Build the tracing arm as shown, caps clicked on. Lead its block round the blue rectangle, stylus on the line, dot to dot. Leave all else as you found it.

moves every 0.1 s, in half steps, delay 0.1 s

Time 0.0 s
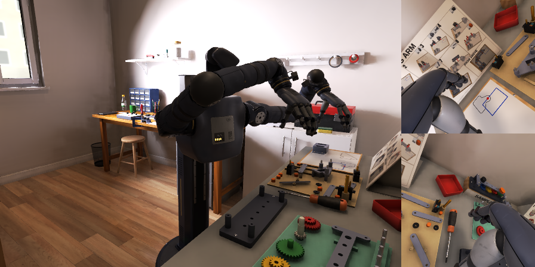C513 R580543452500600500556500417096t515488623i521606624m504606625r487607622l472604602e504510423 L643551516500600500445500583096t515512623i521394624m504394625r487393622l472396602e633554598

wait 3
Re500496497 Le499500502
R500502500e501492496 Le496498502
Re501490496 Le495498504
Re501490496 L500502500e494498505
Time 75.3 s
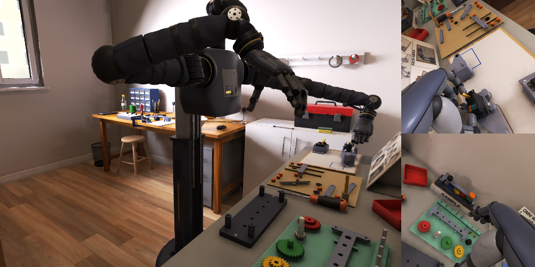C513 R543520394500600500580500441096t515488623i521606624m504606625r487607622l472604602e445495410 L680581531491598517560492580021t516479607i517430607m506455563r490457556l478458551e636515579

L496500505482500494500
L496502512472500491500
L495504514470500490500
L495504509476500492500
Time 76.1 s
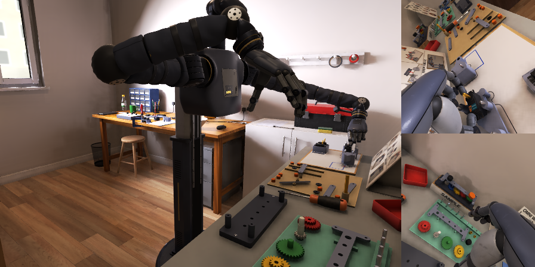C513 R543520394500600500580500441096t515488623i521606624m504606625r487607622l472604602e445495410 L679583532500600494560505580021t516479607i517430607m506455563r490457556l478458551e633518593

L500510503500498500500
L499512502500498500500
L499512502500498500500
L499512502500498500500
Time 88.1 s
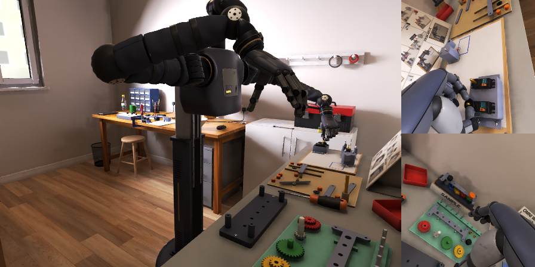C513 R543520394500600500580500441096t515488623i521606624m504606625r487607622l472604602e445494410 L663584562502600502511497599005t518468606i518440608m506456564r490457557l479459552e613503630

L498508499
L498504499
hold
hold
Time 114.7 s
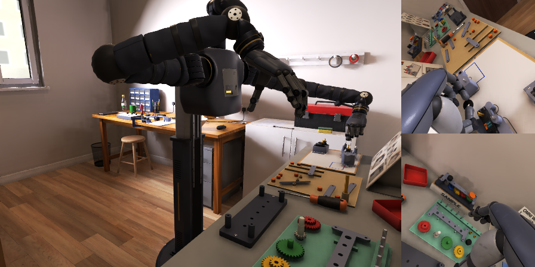C513 R543520394500600500580500441096t515488623i521606624m504606625r487607622l472604602e445495410 L675576530496600496570505572005t518468606i518440608m507455565r490459558l478459552e634516591

L502518504
Lt499499499r500499499
hold
hold
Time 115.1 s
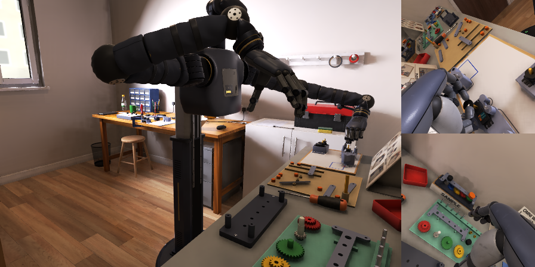C513 R543520394500600500580500441096t515488623i521606624m504606625r487607622l472604602e445495410 L676580531497600497573504569005t518468606i518440608m507455565r490458557l478459552e634517589

L497502500505500494500
L495504504507500488500
L495502504505500491500
hold
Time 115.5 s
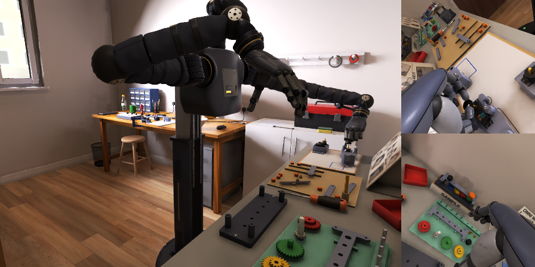C513 R543520394500600500580500441096t515488623i521606624m504606625r487607622l472604602e445495410 L676580532503600501573497569005t517468606i518440608m507455565r490458557l478459552e633516592

hold
hold
hold
L502500501
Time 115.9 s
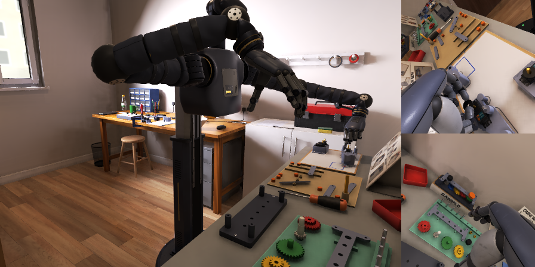C513 R543520394500600500580500441096t515488623i521606624m504606625r487607622l472604602e445495410 L675580532503600501573497569005t517468606i518440608m507455565r490458557l478459552e633516592

L502504501
L502508501
L500508500
hold
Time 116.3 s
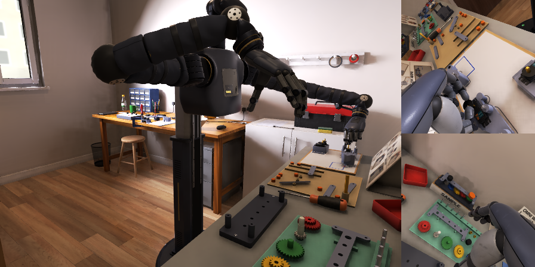C513 R543520394500600500580500441096t515488623i521606624m504606625r487607622l472604602e445495410 L676581532503600501573497569005t517468606i518441607m507455565r490458557l478459552e633517591

hold
L500498500
L500492500
hold
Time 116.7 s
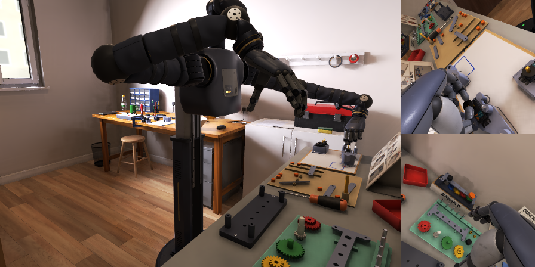C513 R542520394500600500580500441096t515488623i521606624m504606625r487607622l472604602e445495410 L676581532503600501573497569005t517468606i518441607m507455565r490458557l478459552e633517591

L500496500
hold
hold
L498498499
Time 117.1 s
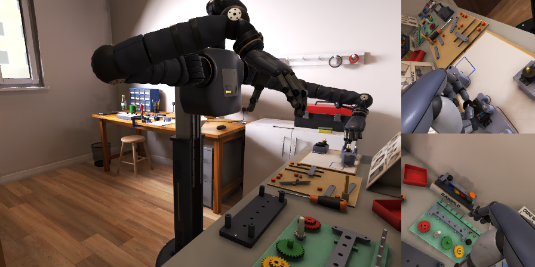C513 R542520394500600500580500441096t515488623i521606624m504606625r487607622l472604602e445495410 L676580532503600501573497569005t517468606i518441607m507455565r490458557l478459552e633516591

L496498499
hold
hold
hold
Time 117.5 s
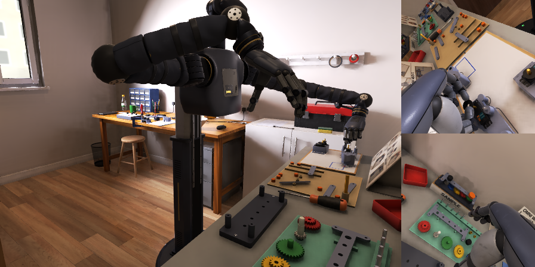C513 R543520394500600500580500441096t515488623i521606624m504606625r487607622l472604602e445495410 L675580532503600501573497569005t517468606i518441607m507455565r490458557l478459552e633516592

hold
L500504500502500501500
L500508500
L500510500
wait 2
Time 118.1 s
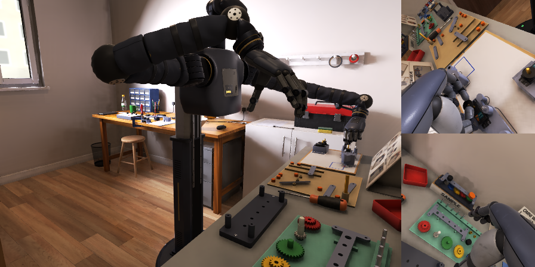C513 R543520394500600500580500441096t515488623i521606624m504606625r487607622l472604602e445495410 L675581532502600502573497569005t517468606i518441607m507455565r490458557l478459552e633517591

L500502500
L502506501
L502512501
L500500500
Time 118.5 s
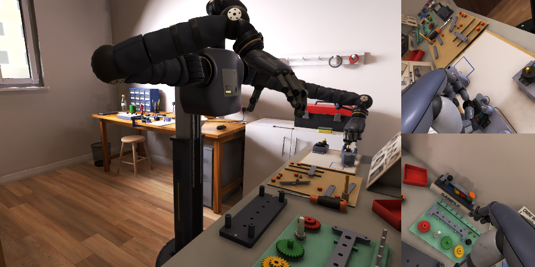C513 R542520394500600500580500441096t515488623i521606624m504606625r487607622l472604602e445495410 L675581532503600502573497569005t517468606i518441606m507455565r490458557l478459552e633517591

Lt499497498i500503500
Lt501497498i501504499
hold
hold
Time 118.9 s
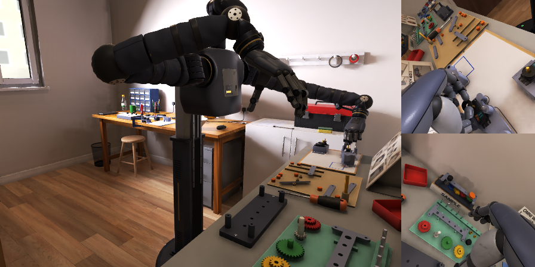C513 R543520394500600500580500441096t515488623i521606624m504606625r487607622l472604602e445495410 L675581532503600502573497569004t517467606i518441607m507455565r490458557l478459552e633517591

hold
L502496501
L500494500
L500490500
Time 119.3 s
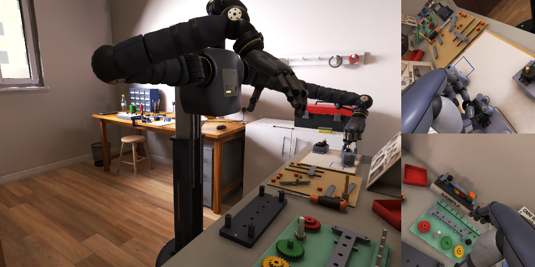C513 R543520394500600500580500441096t515488623i521606624m504606625r487607622l472604602e445495410 L675581532503600502573497568004t518467606i519442607m507455565r490458557l478459552e633517591

L500488500
L500492500
hold
hold
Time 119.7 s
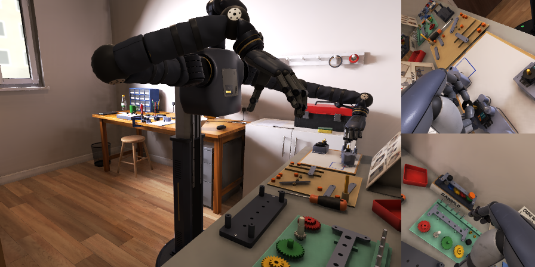C513 R543520394500600500580500441096t515488623i521606624m504606625r487607622l472604602e445495410 L675579532503600502573497568004t518467606i519442607m507455565r490458557l478459552e634516591

L477498500499500502500
L453498499498500503500
L430514502496500505500
L416534504495498506500
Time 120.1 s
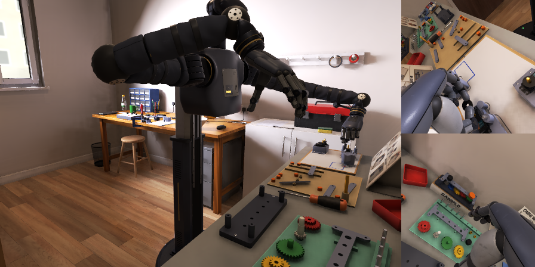C513 R543520394500600500580500441096t515488623i521606624m504606625r487607622l472604602e445495410 L670579532502600501573498568004t518467606i519442607m507455565r490458557l478459552e632516596

L425548503496498505500
L444552500496500505500
L463548499
L476540502e495506506
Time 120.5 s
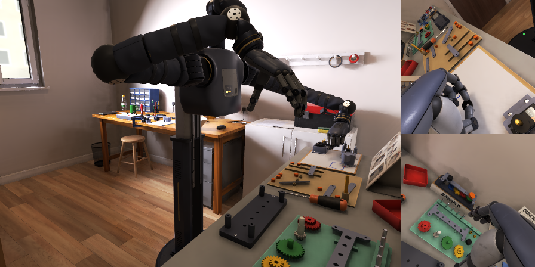C513 R542520394500600500580500441096t515488623i521606624m504606625r487607622l472604602e445495410 L654590532498600498573503569004t518467606i519442607m507455565r490458557l478459552e627521605

L489530501
L498518499
L500510500
hold
